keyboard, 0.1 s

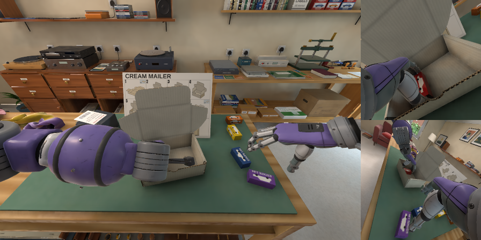R 252 315 234, -14 99 9, -83 -17 52, 94, tips 15 -6 125, 21 103 125, 4 103 126, -12 103 122. L -69 419 286, -2 100 7, 22 7 -97, 72, tips 15 -5 124, 21 -92 125, 4 -93 125, -12 -85 122. Base. Head 0 38. Camera 1293, 0 62 79, 100 0 0

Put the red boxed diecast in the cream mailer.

R> d2 f16 s2 k1 q5 l2 L> r5 z2 ring 0 -1 0
